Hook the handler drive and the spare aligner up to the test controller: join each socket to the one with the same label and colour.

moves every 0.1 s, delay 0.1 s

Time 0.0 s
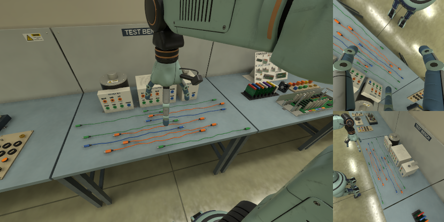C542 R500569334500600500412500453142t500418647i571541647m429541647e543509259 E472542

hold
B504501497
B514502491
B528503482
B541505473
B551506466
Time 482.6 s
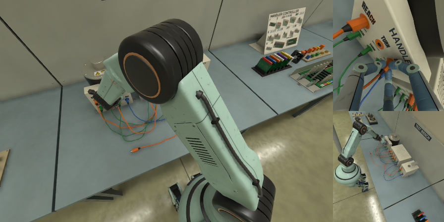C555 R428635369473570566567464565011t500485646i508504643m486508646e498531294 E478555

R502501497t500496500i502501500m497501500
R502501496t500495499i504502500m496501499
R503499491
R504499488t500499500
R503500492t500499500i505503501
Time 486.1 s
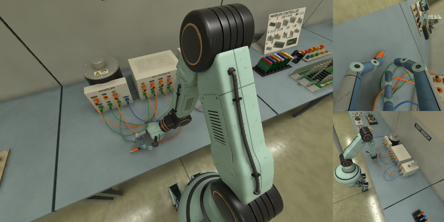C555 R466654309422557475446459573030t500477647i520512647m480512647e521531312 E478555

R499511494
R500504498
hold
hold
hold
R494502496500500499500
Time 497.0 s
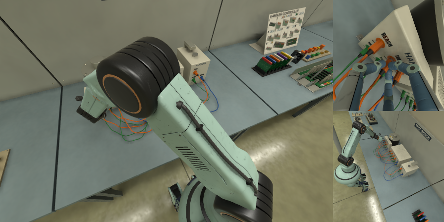C555 R416636363475563573571461559010t500484645i507503642m487507646e489536291 E478555

R499501502
R499501503
R499502504
R499502504i492495495
R499502505
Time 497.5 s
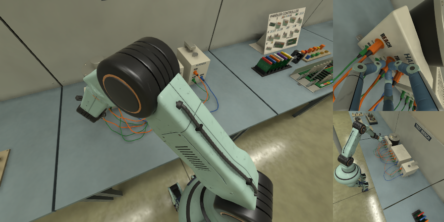C555 R416636363475564573571461559010t500484645i506503642m486507646e489536291 E478555

hold
R498502505
R498503506
R498503506
R498502507
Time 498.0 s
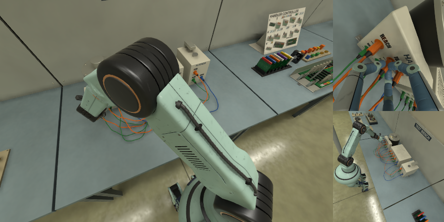C555 R416636364475564573571461559010t500484646i506503642m486507646e489536292 E478555

R498503507i493495496m518488488
R498503506
R498502506
hold
R498503506i494496497
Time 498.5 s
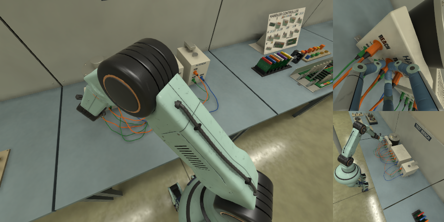C555 R415636365475564573571461559009t500484646i506503642m486507646e488537292 E478555

hold
hold
R499501501
hold
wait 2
Rt499514493m517486488
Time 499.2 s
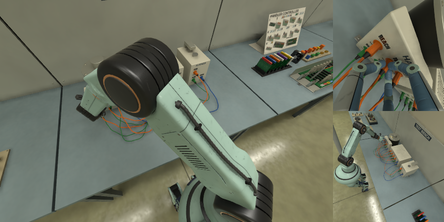C555 R415636365475564573571461559010t500484645i506503642m486507646e489537292 E478555

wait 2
R500501500
R501501499t500507497i497498499m509493495
Rt500501500i499500500m500499500
R501500498t500498500i502501500m498501500
R501500498t500496500i503502500m497501500
R502500495
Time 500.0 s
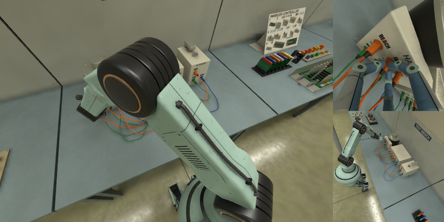C555 R416636364475564573571461559012t500483646i507503643m485509647e489536291 E478555

R504499490
R505498490t500501500
R502498495t500501500i504503501m499501500
Rt500499500i506504502m498501500
Ri507504503
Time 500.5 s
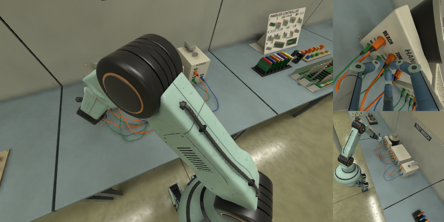C555 R417635361475564573571461559017t500481646i510506643m483509646e490534290 E478555

Ri506503503m499501500
R502497496500499500500t500499501i505503502m499501500
R505491489500498500500t500499501
R508484481500497501500t500497500i503502500m498502500
R511478475501496501500t500498500
